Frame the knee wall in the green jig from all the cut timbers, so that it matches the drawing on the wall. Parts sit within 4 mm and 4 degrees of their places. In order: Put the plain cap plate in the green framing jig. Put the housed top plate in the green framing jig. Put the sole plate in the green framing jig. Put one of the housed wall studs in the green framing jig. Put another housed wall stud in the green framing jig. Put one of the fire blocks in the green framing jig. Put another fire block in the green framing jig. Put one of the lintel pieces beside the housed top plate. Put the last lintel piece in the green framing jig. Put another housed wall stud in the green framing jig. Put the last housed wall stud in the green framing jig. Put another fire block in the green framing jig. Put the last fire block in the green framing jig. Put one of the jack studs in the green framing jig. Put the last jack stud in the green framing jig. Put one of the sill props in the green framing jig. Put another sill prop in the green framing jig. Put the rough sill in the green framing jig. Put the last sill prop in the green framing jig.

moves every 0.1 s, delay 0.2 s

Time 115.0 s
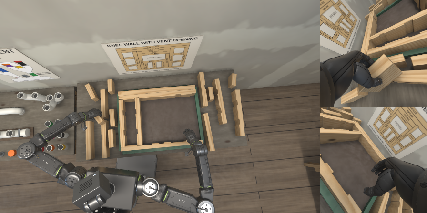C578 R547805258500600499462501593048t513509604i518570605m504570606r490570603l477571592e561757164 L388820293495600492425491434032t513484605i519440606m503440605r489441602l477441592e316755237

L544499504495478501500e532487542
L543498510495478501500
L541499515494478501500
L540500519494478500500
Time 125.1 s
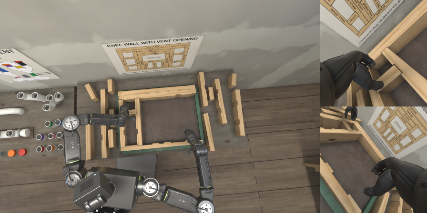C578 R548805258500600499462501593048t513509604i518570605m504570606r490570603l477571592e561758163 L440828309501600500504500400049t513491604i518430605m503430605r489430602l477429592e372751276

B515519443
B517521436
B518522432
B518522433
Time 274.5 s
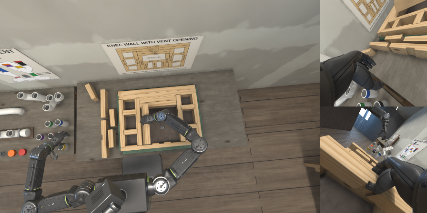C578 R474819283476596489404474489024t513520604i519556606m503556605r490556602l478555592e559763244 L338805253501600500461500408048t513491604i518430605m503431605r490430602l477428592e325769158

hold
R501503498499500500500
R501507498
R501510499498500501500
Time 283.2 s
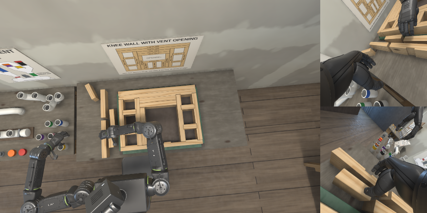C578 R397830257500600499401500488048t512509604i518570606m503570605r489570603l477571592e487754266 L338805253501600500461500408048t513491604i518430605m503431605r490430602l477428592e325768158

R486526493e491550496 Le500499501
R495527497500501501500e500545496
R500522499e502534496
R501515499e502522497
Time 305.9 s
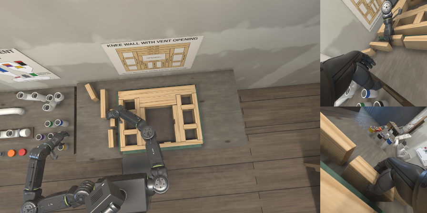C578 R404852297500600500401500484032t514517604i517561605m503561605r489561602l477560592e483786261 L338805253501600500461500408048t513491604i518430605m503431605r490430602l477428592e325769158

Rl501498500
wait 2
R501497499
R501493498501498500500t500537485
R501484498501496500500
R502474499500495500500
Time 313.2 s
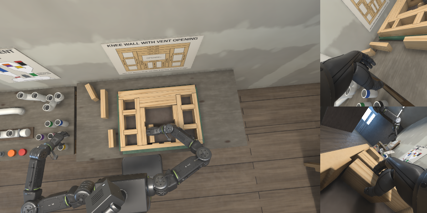C578 R485845265466594495407466485050t512508604i517570605m504570605r489570602l477569592e568780227 L338805253501600500461500408048t513491604i518430605m503431605r490430602l477428592e325768158

R483500501499500501500t500501500e493503511
R488501515499500503500e489508514
R495502532499500506500e485512517
R500502544500500508500
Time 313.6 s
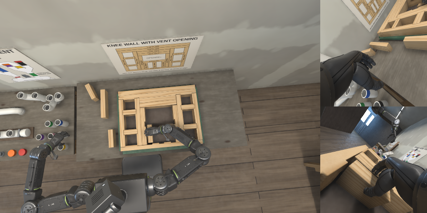C578 R480845265465594495408465485049t513508604i518570605m504570605r489570602l477572592e567781229 L338805253501600500461500408048t513491604i518430605m503431605r490430602l477428592e325769159

R501500547500500509500
R500499540500501508500
R498499529500501506500
R493500516e487512508
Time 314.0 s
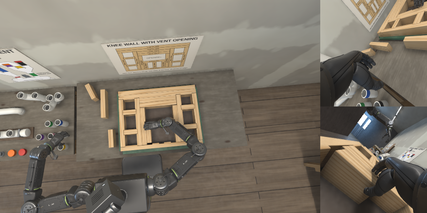C578 R479845278458590494411457486049t513509604i518570605m504570605r489570602l477572592e561786235 L338805253501600500461500408048t513491604i518430605m503431605r490430602l477428592e325769159

R488500506
R484500500
R483499497
R489499494
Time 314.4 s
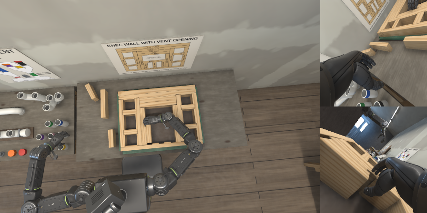C578 R477845286453588493413452486049t513509604i518570605m504570605r489570602l477572592e556790239 L338805253501600500461500408048t513491604i518430605m503431605r490430602l477428592e325769158

R495499491
R499499488
R500499487
R501500487
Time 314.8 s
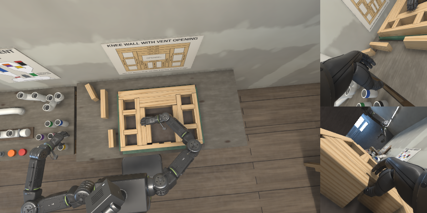C578 R472845284453588494413453486049t513509604i518570605m504570605r489570602l477572592e555791239 L338805253501600500461500408048t513491604i518430605m503431605r490430602l477428592e325768158

R501500487
hold
Rt501501500
Rt503501501
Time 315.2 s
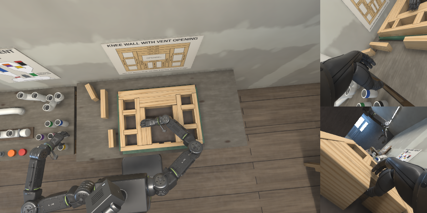C578 R472845280453588494413453486049t511509604i518570605m504570605r489570602l477572592e557790237 L338805253501600500461500408048t513491604i518430605m503431605r490430602l477428592e325768158

hold
Rt504501501
Rt505501500
R500497498
R500493499t506501500
R500488500500500498500
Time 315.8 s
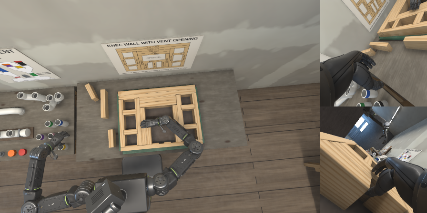C578 R472845280453588494413453486049t510509605i518570605m504570605r489570602l477572592e558790237 L338805253501600500461500408048t513491604i518430605m503431605r490430602l477428592e325769158

R499482501501500495500t506501500
R499479501501500489500
R499478500501500484500t504502500
R499479500502501480500t501501500e499469515
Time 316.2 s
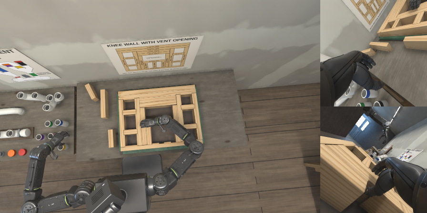C578 R472841280456590494411456486049t513509605i518570605m504570605r489570602l477572592e558788237 L338805253501600500461500408048t513491604i518430605m503431605r490430602l477428592e325769158

R499480500503501479500t498500500e497468516
R496482499503500479500t497499500
R492483497502500480500t497499500
R483486494502500483500
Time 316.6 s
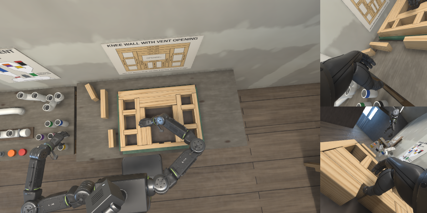C578 R472834280478598497404478485047t515510605i518570605m504570605r489570602l477572592e558778241 L338805253501600500461500408048t513491604i518430605m503431605r490430602l477428592e325769158

R472489490502501488500
R460493485501501492500
R451496481e467494526
R445498478e462495527
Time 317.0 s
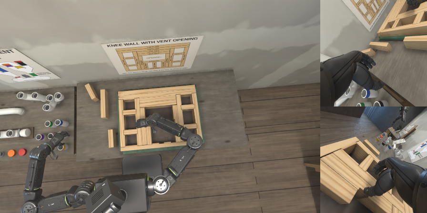C578 R466830278497600499401497485048t513509605i518570605m504570605r489570602l477572592e553771248 L338805253501600500461500408048t513491604i518430605m503431605r490430602l477428592e325769158

R442499476
R441499475
R439498475500501501500
R438498475
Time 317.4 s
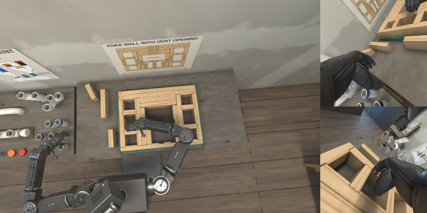C578 R444829270501600499401500486048t513509605i518570605m504570605r489570602l477572592e537769260 L338805253501600500461500408048t513491604i518430605m503431605r490430602l477428592e325769158

R438498474e443501517
R439499475e441499514
R441499476500501501500e442502509
R448504480e448505505
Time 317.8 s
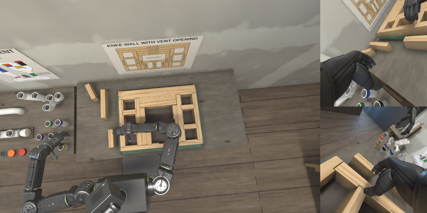C578 R425829263501600499401500487048t513509605i518570605m504570605r489570602l477572592e522770265 L338805253501600500461500408048t513491604i518430605m503431605r490430602l477428592e325769158

R458511484e458510501
R472520489e469516498
R485527493e481520496
R494528496e490519496
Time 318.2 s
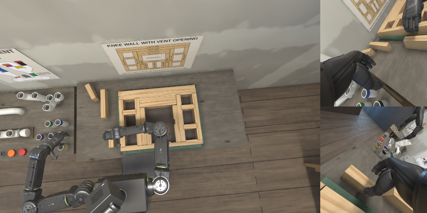C578 R407832256501600499401500487048t513509605i518570605m504570605r489570602l477572592e504771267 L338805253501600500461500408048t513491604i518430605m503431605r490430602l477428592e325769158

R498523497
R500515499
hold
hold
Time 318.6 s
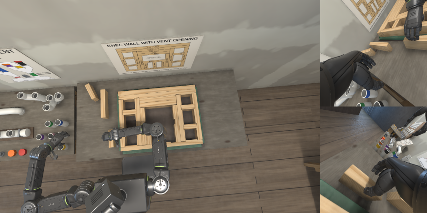C578 R404841255500600499401500487048t513509605i518570605m504570605r489570602l477572592e498778266 L338805253501600500461500408048t513491604i518430605m503431605r490430602l477428592e325769158

R501500499
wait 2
R501502500501500500500
R500505500
R500511500501501499500
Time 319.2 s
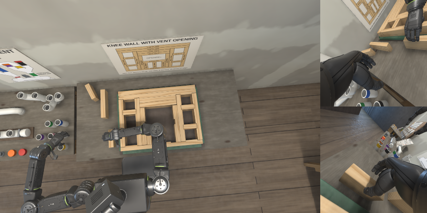C578 R404842255500600499401500488048t513509605i518570605m504570605r489570602l477572592e498778266 L338805253501600500461500408048t513491604i518430605m503431605r490430602l477428592e325769158

R500515499
R500519499
R500519499501500500500
R501515499
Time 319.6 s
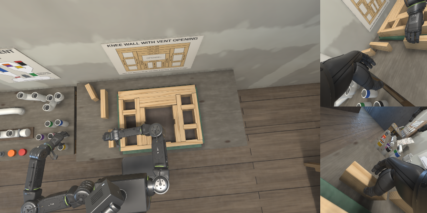C578 R404847255501600500401501488048t513509605i518570605m504570605r489570602l477572592e497781265 L338805253501600500461500408048t513491604i518430605m503431605r490430602l477428592e325769158

R501511499
hold
hold
hold
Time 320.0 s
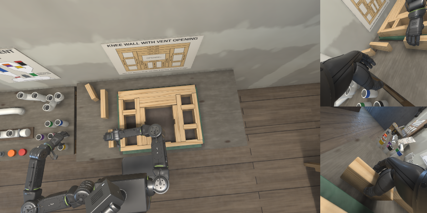C578 R403852255501600500401501488048t513509605i518570605m504570605r489570602l477572592e496784264 L338805253501600500461500408048t513491604i518430605m503431605r490430602l477428592e325769158

hold
Rt500505500i500495500m500495500r501495500l500495500
hold
Rt500505500i500495500m500495500r500495500l500496500
Rt500504500i500495500m500495500r500495500l500496500
Rt500504500i500495500m500495500r500495500l500496500
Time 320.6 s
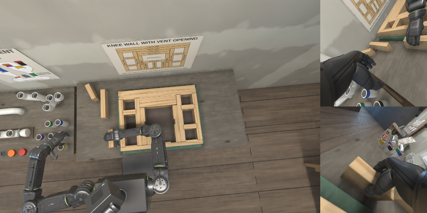C578 R403852255501600500401501488040t513513605i518566605m504566605r490566602l477567592e496784264 L338805253501600500461500408048t513491604i518430605m503431605r490430602l477428592e325769158

Rt500499500i500495500m500495500r500495500l500496500
Rt500507499i500496499m500499499r500495500l500495500
Rt502523495i500490498m500496499r500497499
Rt503537487i499484495m500493497r500496499
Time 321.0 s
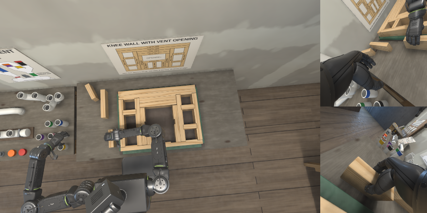C578 R403852255501600500401501488036t513513605i518561606m504561605r490561602l477562592e496784264 L338805253501600500461500408048t513491604i518430605m503431605r490430602l477428592e325769158

Rt504538485i499482494m500491497r500495499l500498500
Rt503538485i499479494m500489497
Rl501497500
Rr501494498
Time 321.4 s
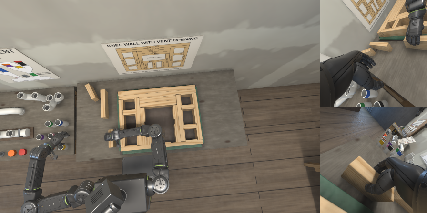C578 R403852255501600500401501488032t514517604i517561605m503561605r489561602l477560592e496784264 L338805253501600500461500408048t513491604i518430605m503431605r490430602l477428592e325769158

Rt502537484i500478493
R501499500
hold
R501496500
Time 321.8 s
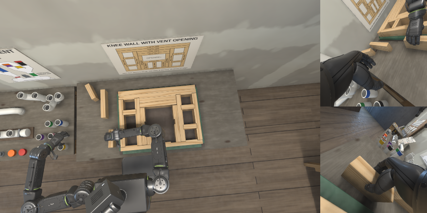C578 R403852255501600500401501488032t514517604i517561605m503561605r489560602l477559592e496784264 L338805253501600500461500408048t513491604i518430605m503431605r490430602l477428592e325769158

R501492499500498500500
R501484499500497500500
R502474499500495500500
R502462499t500537485r500496499e503476506
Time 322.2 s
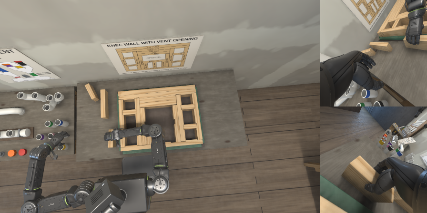C578 R403850255501600500401501486032t515517604i517561605m503561605r489560602l477559592e497783265 L338805253501600500461500408048t513491604i518430605m503431605r490430602l477428592e325769158

R501452499e503470507
R501447499500499500500e502469506
R501446499e504469505
R501452499e502474503
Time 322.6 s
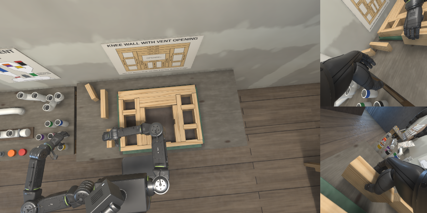C578 R404835255501600500401501483032t514517605i517561605m503561605r489560602l477559592e498773267 L338805253501600500461500408048t513491604i518430605m503431605r490430602l477428592e325769158

R501463499t499537484e502480502
R501476499e500488501
R501487499e500495500
Re499497501 Le500501500
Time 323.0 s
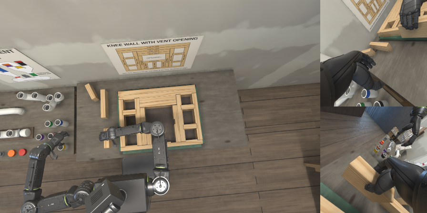C578 R404821255501600500401501483032t514517604i517561605m503561605r489560602l477559592e499766268 L338805253501600500461500408048t513491604i518430605m503431605r490430602l477428592e325768158

hold
hold
hold
R508499500
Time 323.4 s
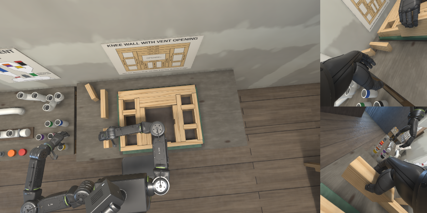C578 R404820255501600500401501483032t513517604i517561605m503561605r489560602l477559592e499765268 L338805253501600500461500408048t513491604i518430605m503431605r490430602l477428592e325768158

R517499501
R533499503500500499500
R546499504500500498500
R558499506500501497500e552495495
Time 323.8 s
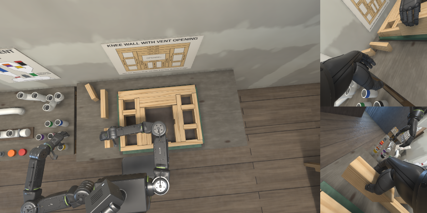C578 R407820256501600500401501483032t513517604i517561605m503561605r489560602l477559592e501765268 L338805253501600500461500408048t513491604i518430605m503431605r490430602l477428592e325769158

R564499508500501497500e556494491
R566499509501501496500t499537484l500498499e558493487
R565500508500500496500e557495483
R564499506500500496500e553494480
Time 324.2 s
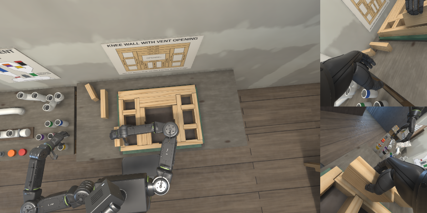C578 R429820259504600501401504484032t513517604i517561605m503561605r489561602l477560592e523763265 L338805253501600500461500408048t513491604i518430605m503431605r490430602l477428592e325768158

R563499505500500496500
R565500505500501495500
R566500505500501495500
R566500506500501494500
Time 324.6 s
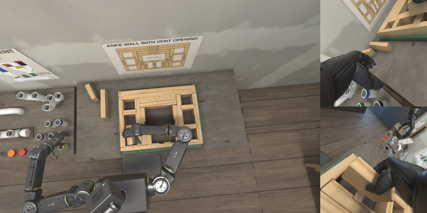C578 R451820262508600502402508485032t512517604i517561605m503561605r489561602l476560591e543762257 L338805253501600500461500408048t513491604i518430605m503431605r490430602l477428592e325769158

R566499506500500494500e543496464
R565500506500500493500e538495464
R565501506500500493500e536496462
R566502506500501492500e532498462
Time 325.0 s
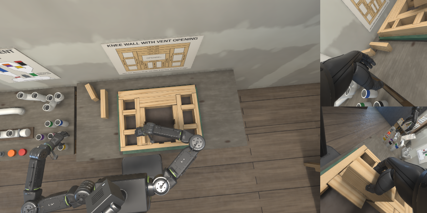C578 R474820264514599502402514485032t511517604i517561605m503561605r489561602l476560591e559761244 L338805253501600500461500408048t513491604i518430605m503431605r490430602l477428592e325768158

R566502506500501492500e529499461
R566501506500501492500e525500462
R566500506500500492500e522500464
R563500506500500492500e517500467
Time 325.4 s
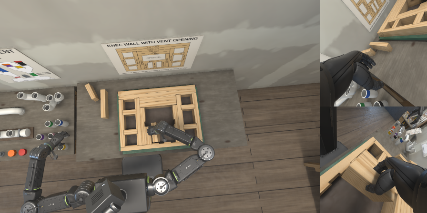C578 R497821267522597502403522486032t511517604i517561605m503561605r489561602l476560591e569761230 L338805253501600500461500408048t513491604i518430605m503431605r490430602l477428592e325768158

R555501505500500493500e513500473
R537501503
R519500501500500497500t502537484l499497500
hold
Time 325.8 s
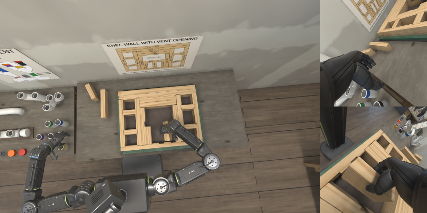C578 R515822268529596502405529487032t511517604i517561605m503561605r489561602l476560591e574761222 L338805253501600500461500408048t513491604i518430605m503431605r490430602l477428592e325768158

hold
R500499499
hold
hold
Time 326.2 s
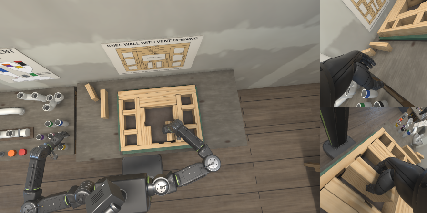C578 R517822269530595502406530487032t511517604i517561605m503561605r489561602l476560592e574761220 L338805253501600500461500408048t513491604i518430605m503431605r490430602l477428592e325768158

hold
R499500499
Rt503537485l501496500
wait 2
R500512499
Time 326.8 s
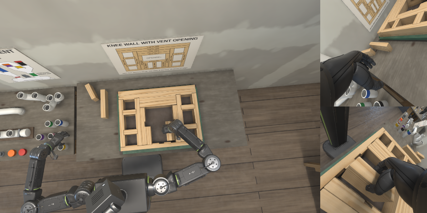C578 R517822269530595502406531487032t512517604i517561605m503561605r489561602l476559592e574761220 L338805253501600500461500408048t513491604i518430605m503431605r490430602l477428592e325768158

R500526499
R500536499
R499539500500501500500
R499539499
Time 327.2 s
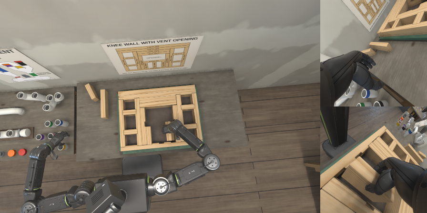C578 R517828269531595502406531486032t512517604i517561605m503561605r489561602l476559592e574762221 L338805253501600500461500408048t513491604i518430605m503431605r490430602l477428592e325768158

R500537498
R502531497
R504525498
R505515498
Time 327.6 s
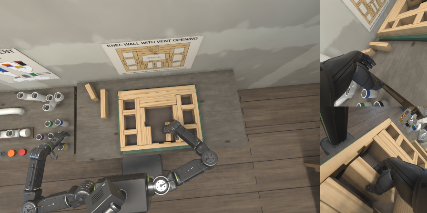C578 R517843269531595501406531487032t512517604i517561605m503561605r489561602l476559592e572766224 L338805253501600500461500408048t513491604i518430605m503431605r490430602l477428592e325768158

R506507498
R506503498
R506501499
R504502499
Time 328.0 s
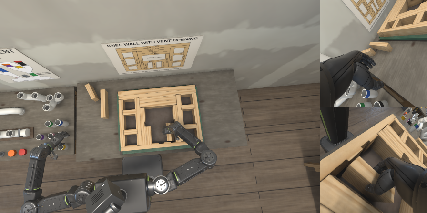C578 R519847268531595502406530487032t512516604i517561605m503561605r489561602l476559592e572767224 L338805253501600500461500408048t513491604i518430605m503431605r490430602l477428592e325768158

R502503499e499497503
Re498498504
hold
hold
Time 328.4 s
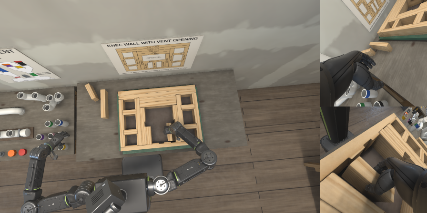C578 R520848268530595502406530487032t512516604i517561605m503561605r489560602l476559592e572767224 L338805253501600500461500408048t513491604i518430605m503431605r490430602l477428592e325768158

hold
R501499500
R501497500500499500500
R502497500500498500500
R503498499
R502500499
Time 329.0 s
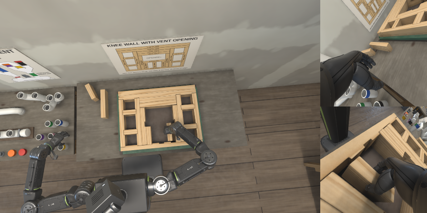C578 R520848269531595502406531487032t512516604i517561605m503561605r489560602l476559592e572767224 L338805253501600500461500408048t513491604i518430605m503431605r490430602l477428592e325768159

R501502499
hold
hold
R501499499t501529491i500484496m501492498r500497500l500498500
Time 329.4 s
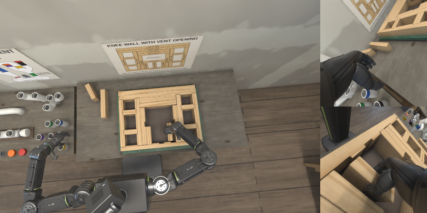C578 R520848269530595502406530486032t512516604i517561605m503561605r489560602l476559592e572767224 L338805253501600500461500408048t513491604i518430605m503431605r490430602l477428592e325768158

R501498499t500510498i500494499m500497499r500499500l500499500
R501497499t500499500i500501500m500501500r500501500l500501500
R500497499t500499500i500501500
R497495499500500498500t500499500i500502500m500502500r500502500l500502500
R494492499501500496500t500499500i500502500m500502500r500503500l500503500
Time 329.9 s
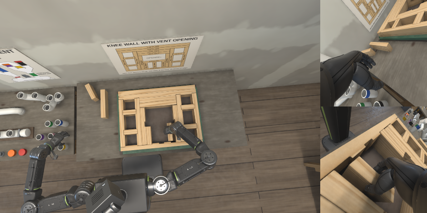C578 R521848269531595502406531485035t512514605i517562605m503562605r489561602l476560592e572767224 L338805253501600500461500408048t513491604i518430605m503431605r490430602l477428592e325768159

R493490499501500495500t500495499i500505500m500505500r500506500l500508500
R494489499501500494500t500493500i500508500m500508500r500509500l500510500
R501492499t500495500i500505500m500505500r500505500
R509496499t500499500i501501500
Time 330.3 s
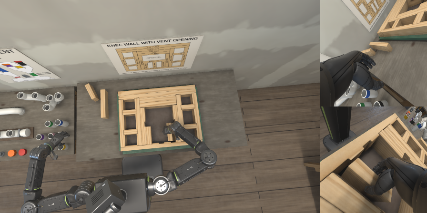C578 R519845268535594503407535486043t512511604i517567606m503566605r489566602l476566592e572766225 L338805253501600500461500408048t513491604i518430605m503431605r490430602l477428592e325768159

R516498500r501500500
R517499504l501501500
R509500519500500497500t500501500
R499502536500500494500
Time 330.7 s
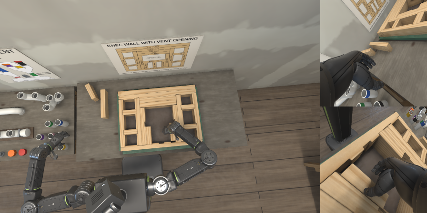C578 R522844269537593503408537486049t512508604i518569606m503570605r489570602l476571592e573765223 L338805253501600500461500408048t513491604i518430605m503431605r490430602l477428592e325768158

R492503549501499491500
R490502553501500491500e470500545
R492501545501500492500e472498538
R496500534502500494500
